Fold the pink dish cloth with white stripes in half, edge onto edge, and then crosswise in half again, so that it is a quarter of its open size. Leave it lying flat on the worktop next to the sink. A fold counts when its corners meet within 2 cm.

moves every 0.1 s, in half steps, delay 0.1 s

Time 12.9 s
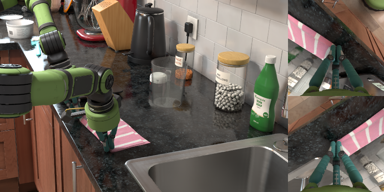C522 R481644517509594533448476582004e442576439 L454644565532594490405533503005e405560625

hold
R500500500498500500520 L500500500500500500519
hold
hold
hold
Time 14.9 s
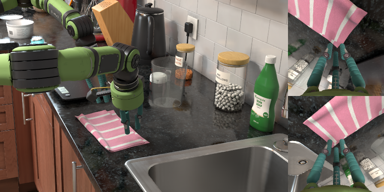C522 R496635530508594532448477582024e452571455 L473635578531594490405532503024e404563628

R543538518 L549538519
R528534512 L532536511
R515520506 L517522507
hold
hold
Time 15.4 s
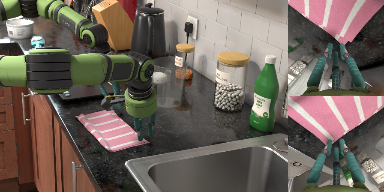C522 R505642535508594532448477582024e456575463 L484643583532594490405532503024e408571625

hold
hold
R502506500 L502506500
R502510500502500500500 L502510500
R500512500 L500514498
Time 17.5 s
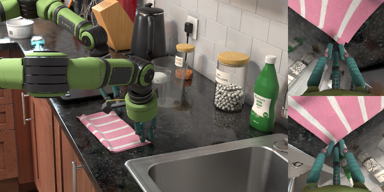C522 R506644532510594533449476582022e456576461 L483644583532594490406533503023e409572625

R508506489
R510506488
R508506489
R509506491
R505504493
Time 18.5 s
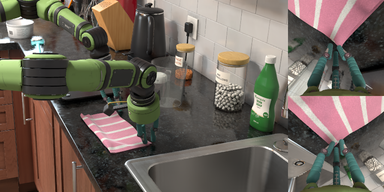C522 R507644530510594533449476582022e455577460 L484645583532594490405533503022e409572625

R503434504495506505500 L499436496506504497500
R496458503487514510500 L488452488512508496500
R495480509480520515500 L472474466519514495500
R494492513476524518500 L459488444525518494500
R493496521474528518500 L445494419529520493500e508446444
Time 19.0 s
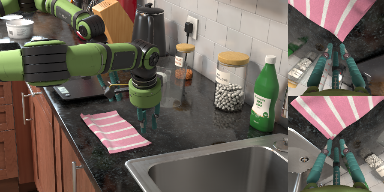C522 R507634530507596526456479587024e456570464 L482635580534594495406534509024e408565623

R490498526474530518500 L439496406531522491500
R485498533474528518500 L445496405531522491500
R481498537475528520500 L458500411531522493500
R482500541475528520500 L475506419529520493500
R479502546476528518500 L486512425529520493500
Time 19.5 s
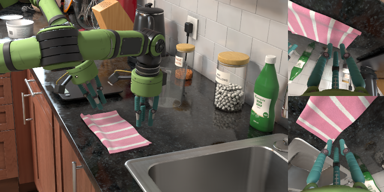C522 R504633536496600507479493597024e459568482 L470633561540591511412535533024e410555608

R467510548478524516500 L495518428527520494500
R455516549480522515500 L501520431527518494500e517520412
R443526549482520513500 L505520439523516492500e519536428
R441530548485518510500 L508520448519514493500e518544447
R457524533491510507500 L507514469512510496500
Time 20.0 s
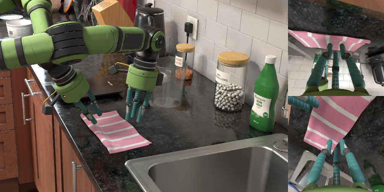C522 R496636547482598492498508600024e459571501 L469637544547585524420530553024e415557587

hold
hold
R500500500500500500500
R500500500
R504500497 L499498504
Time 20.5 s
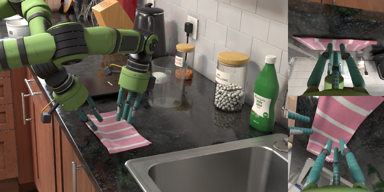C522 R490639551479597488502512599024e459572504 L470639540550583526423528558024e416561583

R515496481495500497500 L495492533
R528494461491498491500 L491484562
R538492446488498488500 L493482588
R541494441488498486500 L500486593
R545496438485498484500 L514494591
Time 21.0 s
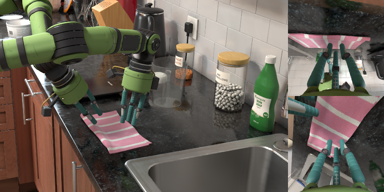C522 R495638545483597484502517599024e459571503 L468637549550583526423528558024e415558591

R545500438485498484500 L525504585
R545508440486496486500 L541514579
R542516445488498488500 L550522575
R539522451488498490500 L557526566
R532522461490498489500 L555526554
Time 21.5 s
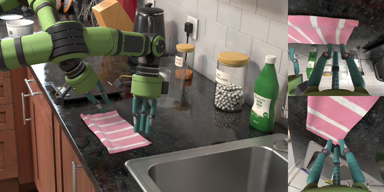C522 R504638533493596474503526597024e459570498 L473637567550583526423528558024e413558606

R520516475 L537520533
hold
hold
hold
hold
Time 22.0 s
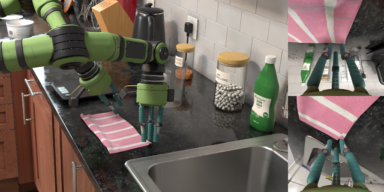C522 R509642526499595469503531595024e460572497 L482642576550583526423528557024e413563608

R502506500498500500500 L502506500
R504514501 L502512500
R502516502 L500514500
L500510500
R500504500 L498506502
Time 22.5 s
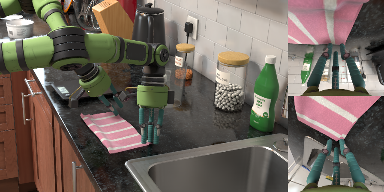C522 R509643526499595469503531595024e460573498 L482643576550583526423528558024e414564608

L497504505
L496504511
L494502513
L494502513
L496502511
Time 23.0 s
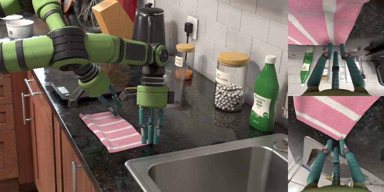C522 R509643526499595469503531595024e460573498 L481643577550583526423528557023e413563610

hold
hold
L501502504
hold
L500502502
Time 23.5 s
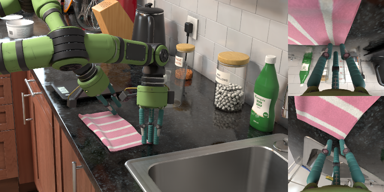C522 R509643526499595469503531595024e460573498 L481643578550583526423528557023e413563611

hold
R500502500
R500482500
R497460505502502502500 L502500500
R484456529507502507500 L498482498
R468468556514504514500 L493464491
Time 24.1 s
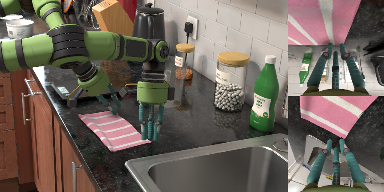C522 R509639527498595470504530595024e460572498 L481643579550583526423528557024e413563611

R449486579517504518500 L474458464
R441494588519504519500 L455466434
R436502585517504518500 L445480407e505472443
R439506576515504516500 L449486395
R443510563512502512500 L465496394
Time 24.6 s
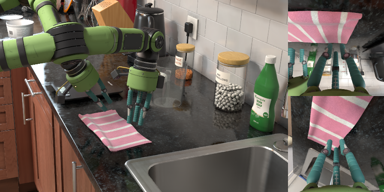C522 R497637544485597482503518598024e459572503 L473636566550583526423528558024e412557606

R451512552512502510500 L484504399
R468510531 L503510413
R486506514505502505500 L510514422
L510510448500502500500
R500500500
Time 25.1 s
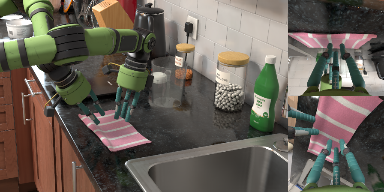C522 R489638553479597488504513599024e459573505 L471637547550583526423528557024e415559589

hold
hold
hold
R500512500498496502525 L509512505503498493512e506516497
R498522502497494505500 L516524510506496487500e510530496
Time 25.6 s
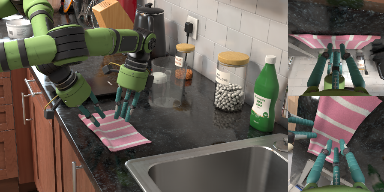C522 R489638553478597489504512599024e459573505 L471638544550583526423528558024e416561586

R498528502 L516530510506496487500e512538498
R500524502 L509524507e510534502
R502518500 L502516502e507526505
R500512500 L500512498e505522507
Le503514506
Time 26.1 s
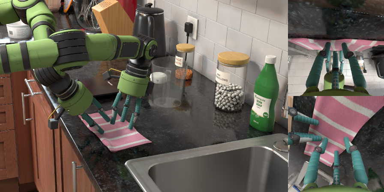C522 R489643553476596487501514599049e459577508 L474643545555578530424531557036e418567586

hold
L500506500
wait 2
R500504500
R500506500 L500508500
L502508502
R500506498
hold
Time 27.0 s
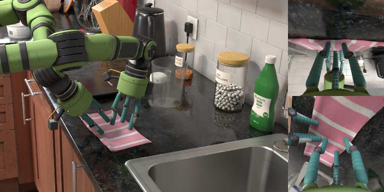C522 R489644554477596487501514599049e459577508 L473643545555578530424532557035e418569587

hold
hold
R504508501498500502490 L500510500500500502490
R509510503498500502490 L500512500500500502490
R511512504498500500490 L498514498500500502490
